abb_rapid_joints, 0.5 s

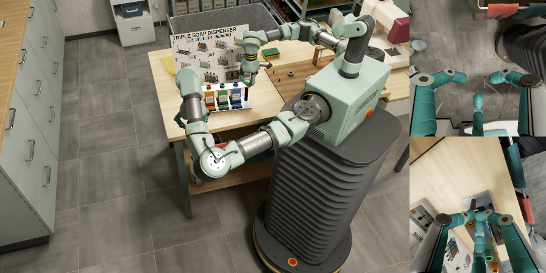R joints 83 19 -84 93 -134 115 123, 501 -49 135, -1 0 -100, -5 100 0, 2, tips 0 -13 145, 6 -1 142, -3 7 142. L joints 100 84 -69 116 -144 159 -124, 321 460 314, 0 0 -100, 0 -100 0, 44, tips 0 30 132, 26 -15 133, -26 -15 133. Torso joints 433. Base. Camera -363 997 1231, 51 -44 -74, -68 -73 -4
T_ROB_R: MoveAbsJ [83.2,19.3,-84.5,93.3,-133.8,114.6,123.0], vmax, fine, tool0;
T_ROB_R: g_MoveTo 2.0;
T_ROB_R: Set_thumb [0.0,-13.4,144.8];
T_ROB_R: Set_index [6.2,-0.5,142.2];
T_ROB_R: Set_middle [-3.2,6.8,142.5];
T_ROB_L: MoveAbsJ [99.7,84.2,-69.0,116.0,-144.0,158.7,-124.0], vmax, fine, tool0;
T_ROB_L: g_MoveTo 44.0;
T_ROB_L: Set_thumb [0.0,30.0,132.3];
T_ROB_L: Set_index [26.1,-14.7,132.6];
T_ROB_L: Set_middle [-26.3,-14.6,132.8];
Set_torso [433.2];
Set_base [0.0,0.0,0.0];

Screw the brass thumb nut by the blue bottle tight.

T_ROB_R: MoveAbsJ [85.2,19.4,-84.0,93.9,-132.9,115.9,122.4], vmax, fine, tool0;
T_ROB_R: g_MoveTo 14.5;
T_ROB_R: Set_thumb [0.0,-15.2,146.7];
T_ROB_R: Set_index [13.7,6.8,146.5];
T_ROB_R: Set_middle [-13.5,8.0,146.1];
T_ROB_L: MoveAbsJ [99.8,84.4,-68.9,116.2,-143.9,158.9,-124.0], vmax, fine, tool0;
T_ROB_L: g_MoveTo 43.7;
T_ROB_L: Set_thumb [0.0,29.5,132.3];
T_ROB_L: Set_index [26.2,-14.8,132.5];
Set_base [-0.1,-0.2,0.0];
